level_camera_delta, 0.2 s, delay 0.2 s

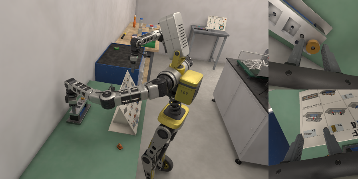R 49 608 1201, 0 100 0, -14 0 -99, 44. L -334 808 918, 0 100 0, 30 0 -95, 38. Base. Camera 910, 5 55 83, 100 -9 0

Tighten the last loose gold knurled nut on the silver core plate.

R500500500 L499501499500397500500 B500500500
